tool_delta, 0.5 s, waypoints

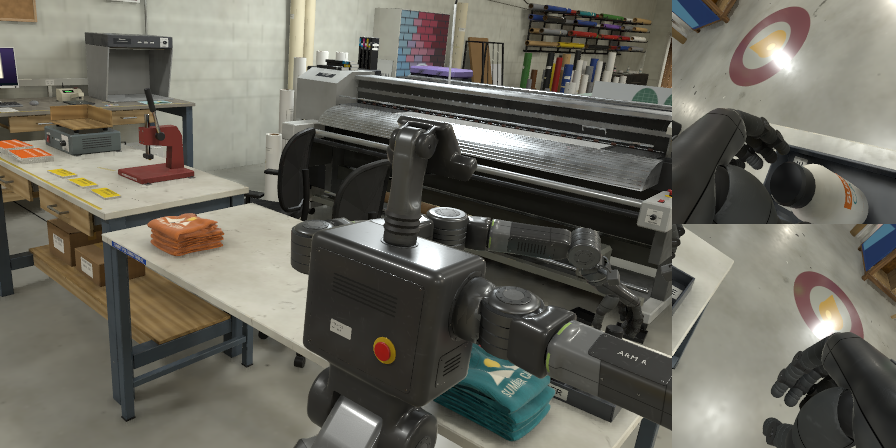R 743 546 974, 0 100 0, 78 0 62, 19, tips 15 30 124, 21 64 125, 4 64 126, -13 64 122, -28 66 109. L 679 620 1224, 0 100 0, -100 0 -8, 65, tips 14 -6 125, 21 -87 126, 4 -86 125, -13 -87 121, -27 -89 109. Base. Camera 778, 2 31 95, 100 -6 0

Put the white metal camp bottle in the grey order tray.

R500500500t500500500i500500500m500500500r500500500l500500500 L499501445500500500501t500500500i500499500m500500500r500500501l500500500
